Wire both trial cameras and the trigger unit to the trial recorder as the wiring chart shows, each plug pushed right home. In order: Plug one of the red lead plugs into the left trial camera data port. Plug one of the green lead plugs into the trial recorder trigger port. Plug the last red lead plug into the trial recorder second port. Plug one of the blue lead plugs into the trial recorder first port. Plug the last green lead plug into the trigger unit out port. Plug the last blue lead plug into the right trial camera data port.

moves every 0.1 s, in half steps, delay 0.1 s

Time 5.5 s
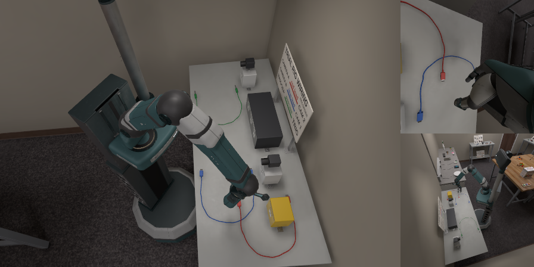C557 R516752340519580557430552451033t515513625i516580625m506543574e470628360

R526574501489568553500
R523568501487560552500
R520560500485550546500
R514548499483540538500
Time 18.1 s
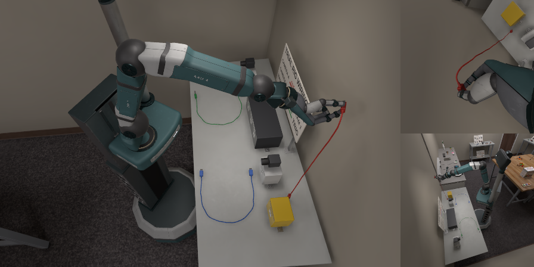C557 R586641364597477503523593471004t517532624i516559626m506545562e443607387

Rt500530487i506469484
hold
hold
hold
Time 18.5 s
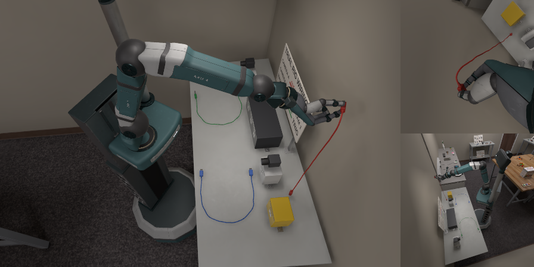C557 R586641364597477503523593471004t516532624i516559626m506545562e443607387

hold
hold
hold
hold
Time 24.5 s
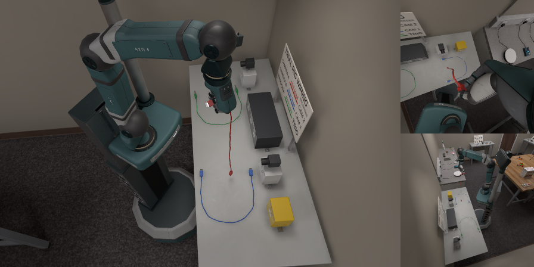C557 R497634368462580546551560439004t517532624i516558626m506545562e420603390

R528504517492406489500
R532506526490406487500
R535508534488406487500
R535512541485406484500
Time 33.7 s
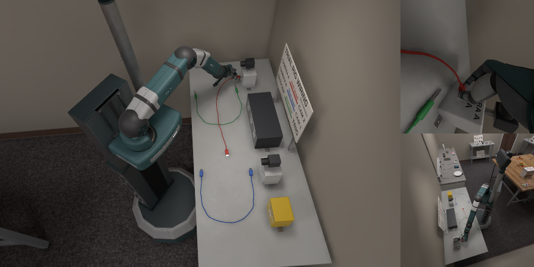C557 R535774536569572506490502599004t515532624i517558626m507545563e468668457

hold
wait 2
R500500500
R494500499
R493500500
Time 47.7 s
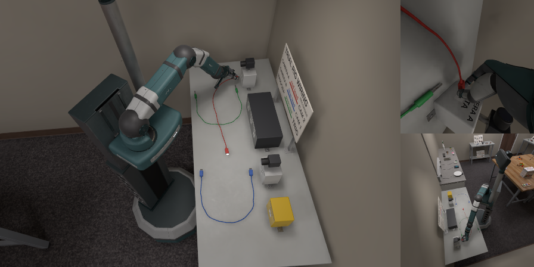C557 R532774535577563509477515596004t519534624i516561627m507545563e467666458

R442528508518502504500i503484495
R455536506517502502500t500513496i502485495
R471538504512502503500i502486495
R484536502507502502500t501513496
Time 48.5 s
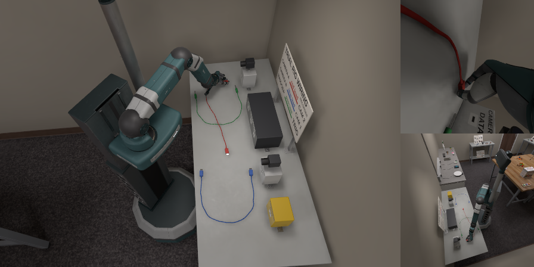C557 R519784537575564517478500598004t520533624i515561627m507545563e463673462

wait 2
Rt500506498i501493498
R500500500t501500500i500499500
Rt500498500i500502500
Rt500496500i500504500
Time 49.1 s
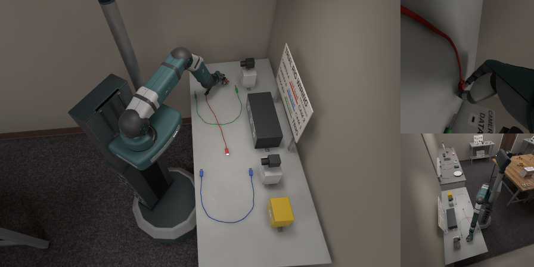C557 R519784537575564517478500598006t520532624i515562627m507545563e463673462

R494500499t499489500i500512499m500500502
R489500498500500503500t497486500i500512498m500497504
R485502496t496488500i500507499m500499507
R486502495t497497500i500501500m500500506
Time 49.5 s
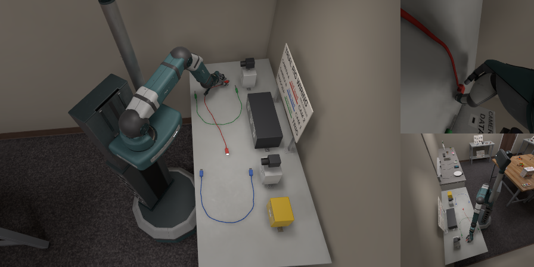C557 R517785537574565517478500597022t518521624i515573625m507543565e463672462

R492502499t498503500i500498500m500500506
R497500500500500500500m500500505
hold
hold
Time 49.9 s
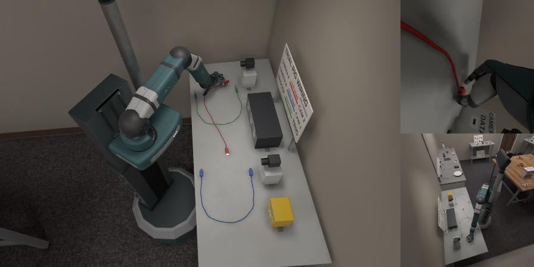C557 R516785537574566517477500597021t516522624i515572625m507543573e463672462

R504500495
R509500488500502500500
R511498482500504500500
R509498478
R506498478500502500500
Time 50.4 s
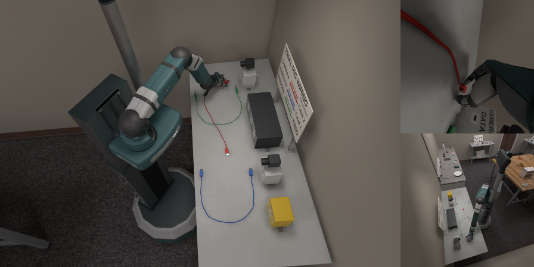C557 R517785535574566516479500598020t516522624i515572625m507543574e463671461

R506500478500502500500
R506500481500502500500
R505500486500502500500
hold
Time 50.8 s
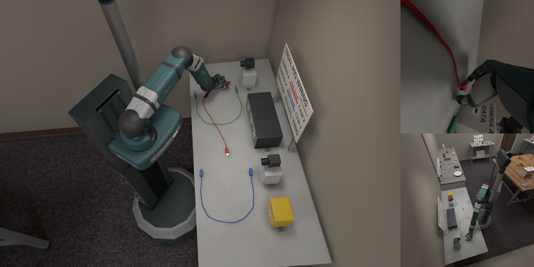C557 R518785531574565515480500598020t515522624i515572625m507543574e465670460

R500500497
hold
hold
hold
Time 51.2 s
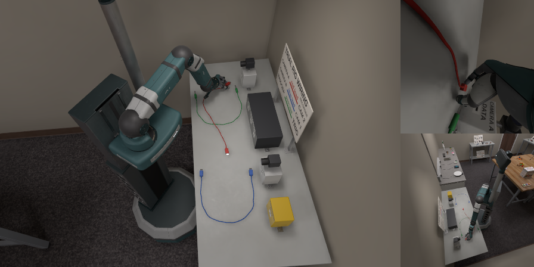C557 R519785530574566515481500598020t515522624i515572625m507543574e465669460

R500500503
R499500506
R502500509
R504500509
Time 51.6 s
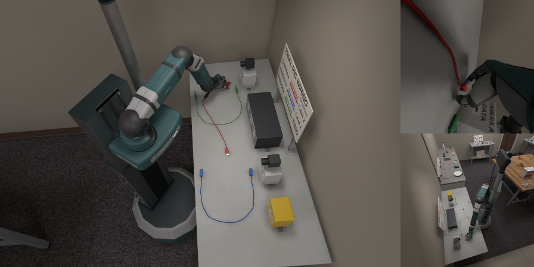C557 R519785531574566515481500598020t515522624i515572625m507543574e465670460

R507500510
R509498508
R510498503
R508498497
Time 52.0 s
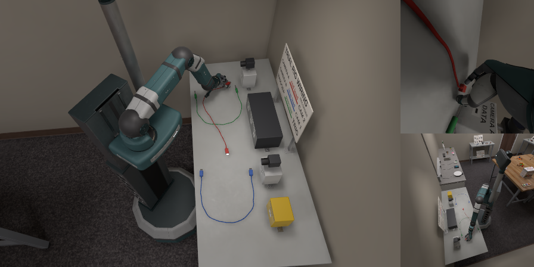C557 R520785532574566515481500598020t515522624i515572625m507543574e465671460

R507500492500502500500
R507500490
R509500488500502500500
R510498487500502500500
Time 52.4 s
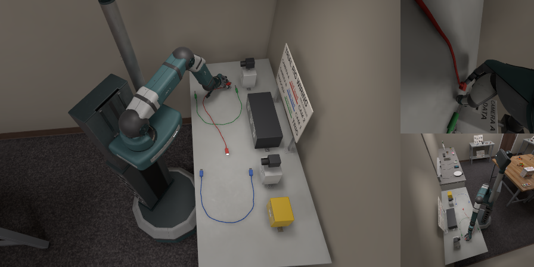C557 R522785531574566514482500598020t515522624i515572625m507543574e466671460

R507498490500502500500
R504500495
hold
hold
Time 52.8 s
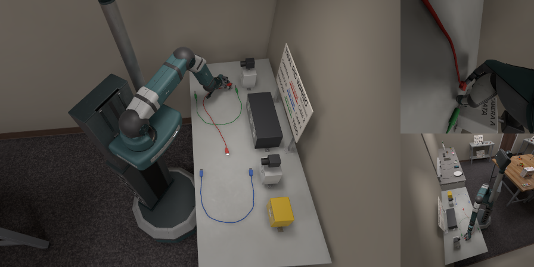C557 R523785529574566513483500599020t515522624i515572625m507543574e466671459

hold
R502482486500502500500t500491500i500509500
R506462471500504500500
R511434447500506500500i500507500
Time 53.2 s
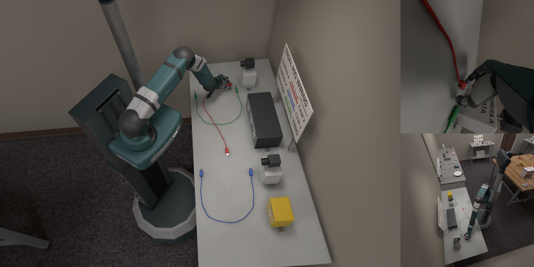C557 R523783528574566512484500599026t515518624i515576625m507543574e467669459

R514418425500510500500
R515412406500512500500
R516418394498514501500
R515432382498516501500
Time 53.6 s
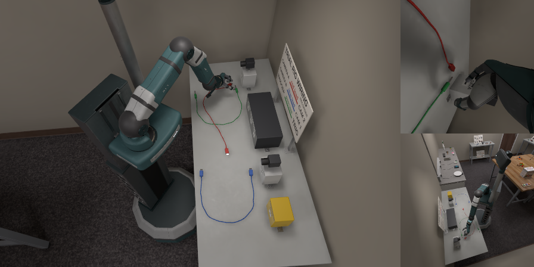C557 R526767512575565507491500600033t515513624i515580625m507543574e467653451

R510450376498518501500
R505478382498516501500
R503498396499514498500
R503510423499510498500
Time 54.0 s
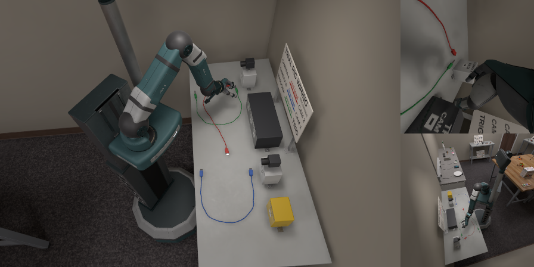C557 R527758489575566499501500600034t515513624i515580625m507543574e467638440

R502512449500508500500
R503508473
hold
hold
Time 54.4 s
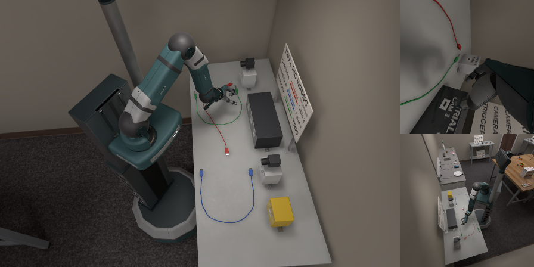C557 R527760480575566495506500600034t515513624i515580625m507543574e470638437

hold
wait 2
B502500503
B507500511
B514500524
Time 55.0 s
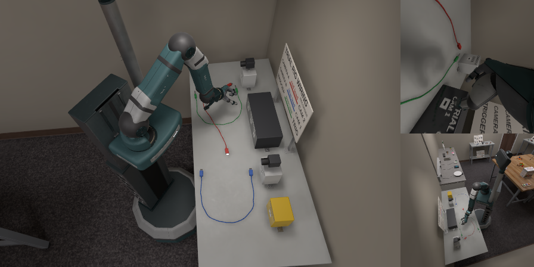C557 R527760480575566495506500600034t515513624i515580625m507543574e470638437

R500500500 B522501538
B529501550
B535502559
R500500500 B539502567
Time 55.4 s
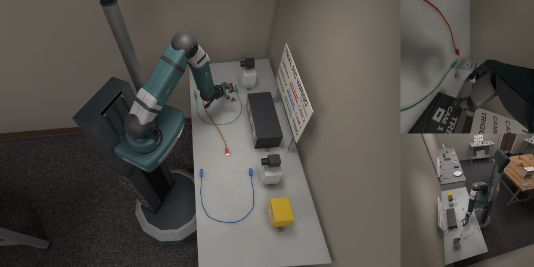C557 R525760487575566503496500600034t515513624i515580625m507543574e473638439

B543503574
B546503579
B547504581
B547504580
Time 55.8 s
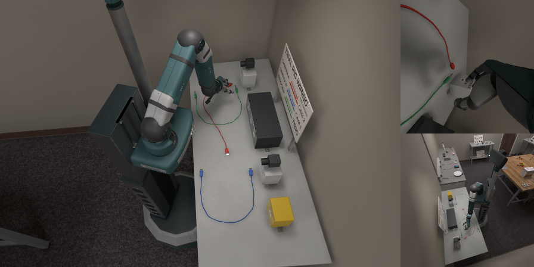C557 R520760502573566518476500597034t515513624i515580625m507543574e479638444

R498500501 B546503576
B543503571
B538503566
B533502557
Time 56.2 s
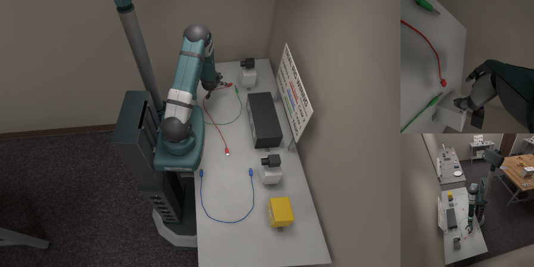C557 R512760516567566534455500589034t515513624i515580625m507543574e484638451

R497500500499500498500 B527502544
R502500499 B520501533
B513501521
hold
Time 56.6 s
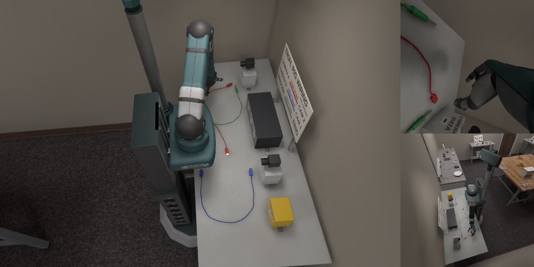C557 R504760524562566543442501582034t515513624i515580625m507543574e486638455

R502500499
R502500499
hold
hold
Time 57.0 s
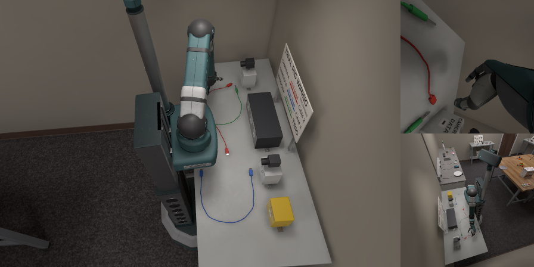C557 R504760525562566543442501581034t515513624i515580625m507543574e487638456

R503500500 B500500500
R516506505500502500500
R534516512500506500500
R558530522499510498500
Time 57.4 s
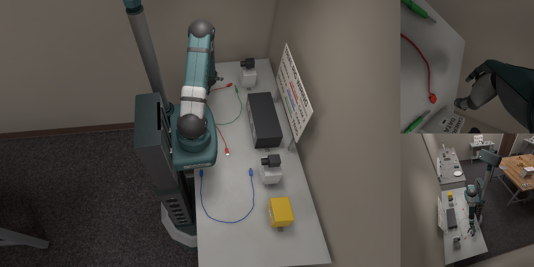C557 R506761526562566543443501582034t515513624i515580625m507543574e487638456

R579536529499512498500
R581538529500514500500
R573532525500512500500
R553524518500508500500
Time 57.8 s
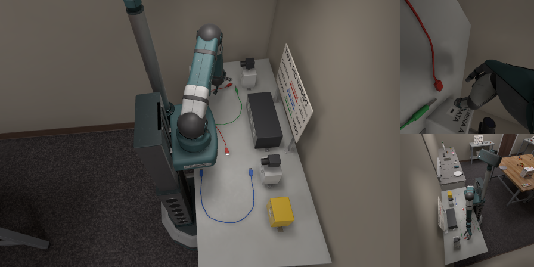C557 R521769531566566537450502587034t515513624i515580625m507543574e495646460

R536514511500506500500
R518506504
hold
R500500500
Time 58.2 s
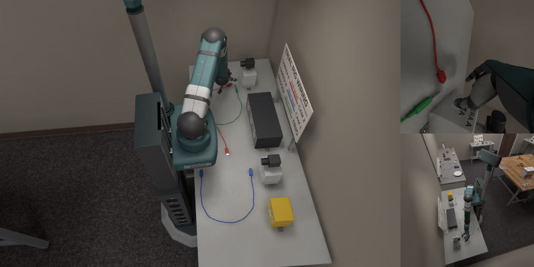C557 R528771534567566534453502588034t515513624i515580625m507543574e499651461

hold
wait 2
R486512491501498502500t500506500i500495500
R470528483
R463546477501498504500i500495500
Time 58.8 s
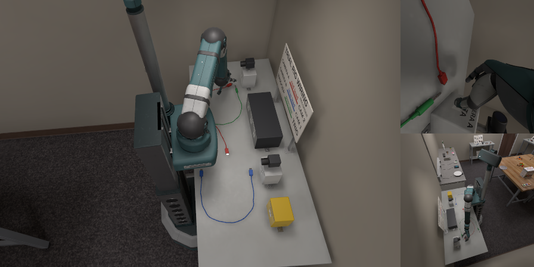C557 R526773533567566535453501588030t515515624i515578625m507543574e498651461

R468556481501498504500t500504500i500495500
R483552490t500504500i500495500
R497538500i500495500
R503520500t500504500i500495500
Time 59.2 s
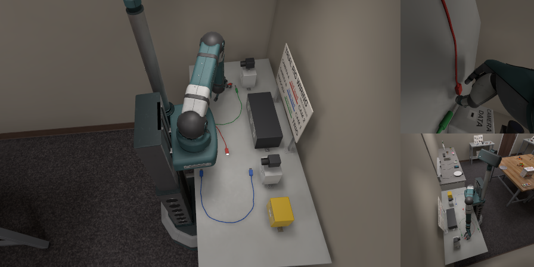C557 R521783530565567536452500588022t516521624i515572625m507543574e497659465

Rt500504500i500495500
R500500500t500504500i500495500
Rt500504500i500495500
Rt499504500i500495500
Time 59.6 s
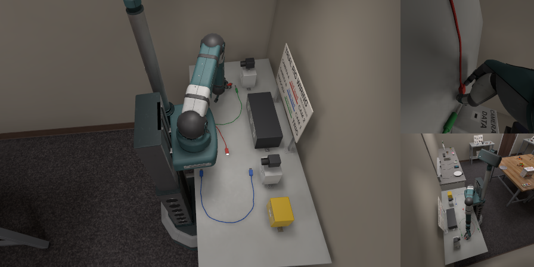C557 R521785530565567536452500588015t516525624i515566625m507543574e498661466

Rt499504500i500495500
Rt499504500i500495500
R500500500t500505500i500495500
Rt500505500i501495500
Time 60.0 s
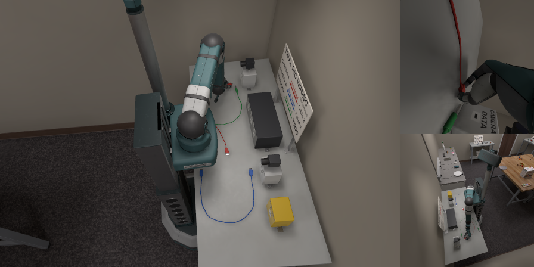C557 R521785530565567536452500588008t515529624i515561626m507543574e497661466

Rt501504499i501496499
Rt501509497i502490496m500500498
Rt502515495i503485494m500500497
Ri502485494m500500497
Rt501516495i502485494m500500497
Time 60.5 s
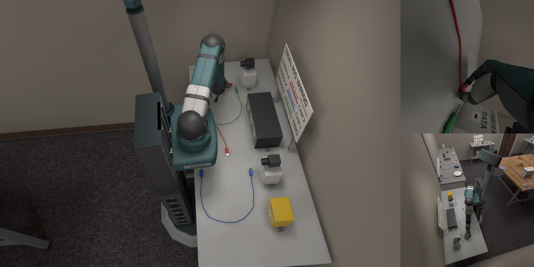C557 R521785530565567536452500588005t515531624i516559625m507543572e497661466

R499498498t502519494i503482493m500500497
R500484500t503528488i505473487m500500497
R500464500t504530488i505471486m500500497
R500436500m500500497
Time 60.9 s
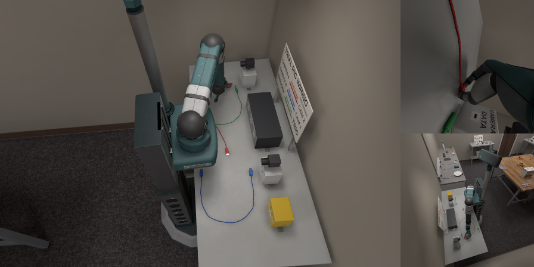C557 R521784530565567536452500588004t515532624i518558625m507543569e497660466

R500416500i505471485m500500497
R502412499
R502424499t505530487m500501498
R503444500
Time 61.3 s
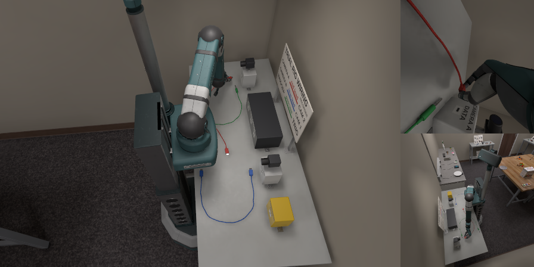C557 R521769530565567536452500588004t515531624i516558625m507543565e496647460

R503464500
R502482499m500501498
hold
hold
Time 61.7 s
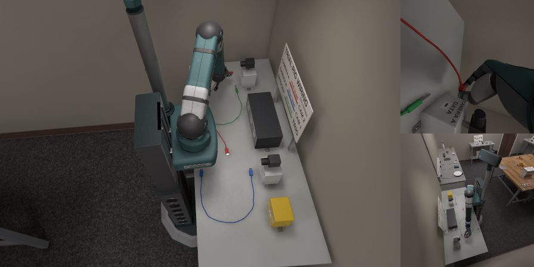C557 R521760530565567536452500588004t515532624i516558625m507545564e495640456

hold
B497500499
B488500494
B475500488
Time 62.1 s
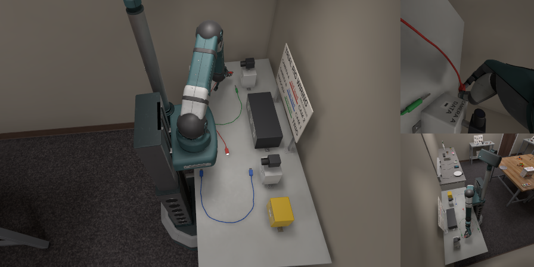C557 R521760530565567536452500588005t515532624i516558625m507545562e494640456

B461501482
B450501477
R500498500 B441501473
B436501471
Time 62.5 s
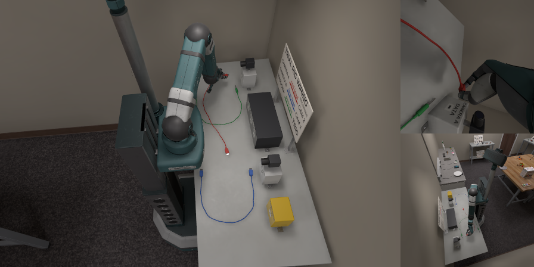C557 R512760525567567532457500590005t515532624i516558625m507545562e484640453

B433502468
R500500497500500500500 B434502468
R502500499 B438502470
B445501475
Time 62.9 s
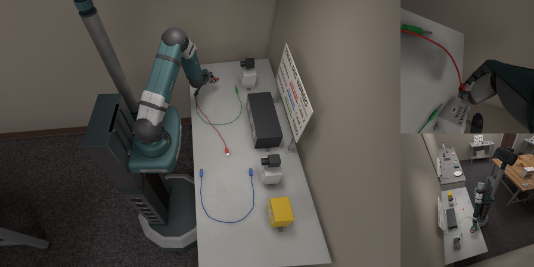C557 R498760517570567526465500594005t515532624i516558625m507545562e463640449

B454501479
B466501484
R500500500 B480500490
hold
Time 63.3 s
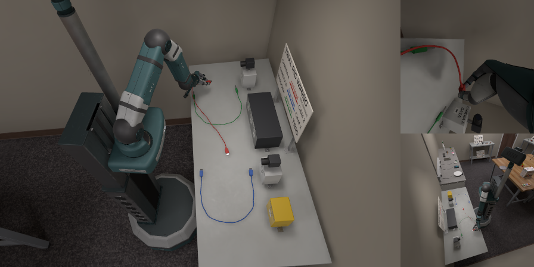C557 R488760514571567521471500596005t515532624i516558625m507545562e447640447

R503502500
hold
hold
R497498500
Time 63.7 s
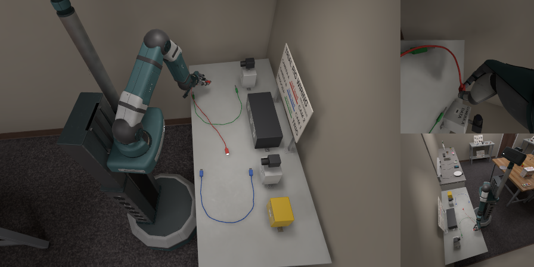C557 R487761514571567522471500596005t515532624i516558625m507545562e446640447

hold
hold
hold
hold
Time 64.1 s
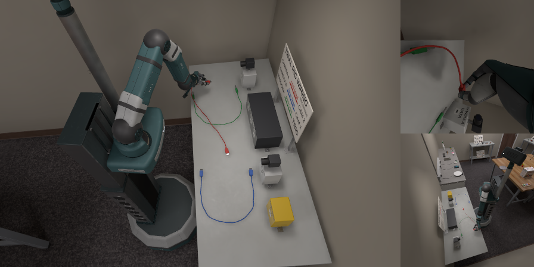C557 R487760514571567521471500596005t515532624i516558625m507545562e446640447

R517502510500502500500
R539508523501506502500
R567516540500508503500
R585522554501510504500
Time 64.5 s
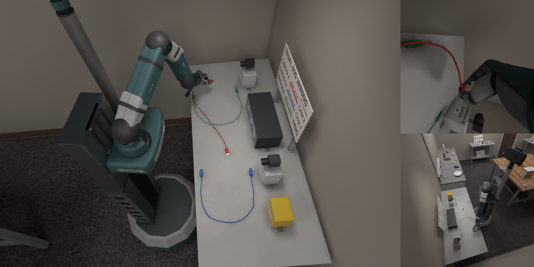C557 R492762517571568520474500596005t515532624i516558625m507545562e447642447

R594530560502512503500
R596536558502512503500
R587538553502510503500
R575534547502510503500
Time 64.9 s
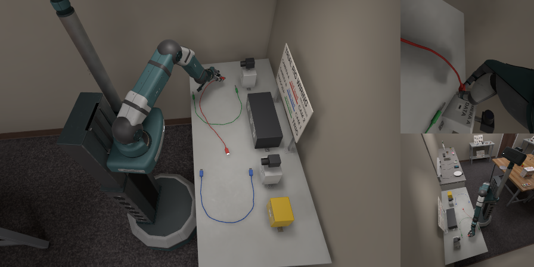C557 R512768529570569514482499598005t515532624i516558625m507545562e455655451

R553526535502506503500
R534518522503504500500
R516510511
hold
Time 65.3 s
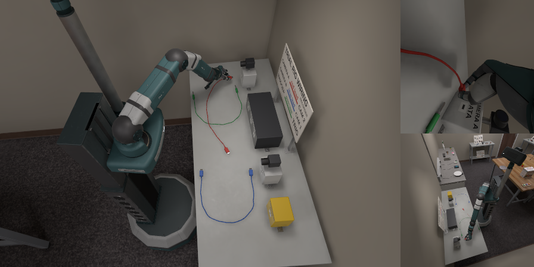C557 R522773535570570512486497599005t515532624i516558625m507545562e459667453

hold
hold
hold
R517500500499502498500
R536500498
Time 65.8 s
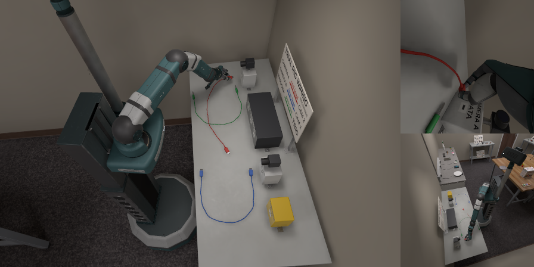C557 R522774535570570513486497599005t515532624i516558625m507545562e460668453

R548500497498504497500
R549500496498504497500
R542500496
R529500499500502497500
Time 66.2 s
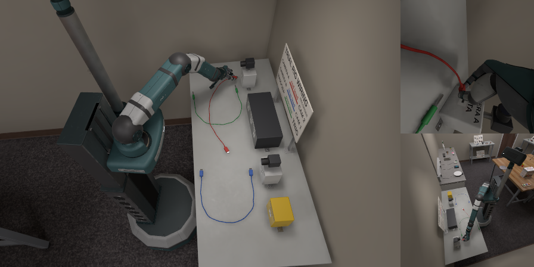C557 R530774535572569510488499599005t515532624i516558625m507545562e463672452

R514500499
hold
R502498499
hold
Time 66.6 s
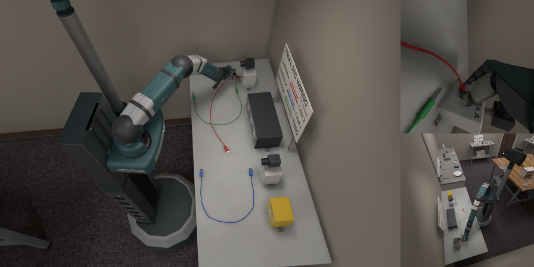C557 R534774535572568509489499599005t515532624i516558625m507545562e464674451

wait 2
R500500500
R500502500
R502502499
R504500499
R506500501499500498500
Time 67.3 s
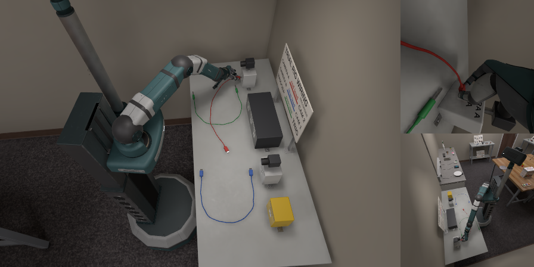C557 R535774535573568509489499599005t515532624i516558625m507545562e464674451

R506500501
R507500500499500498500
R507500500498498497500
hold
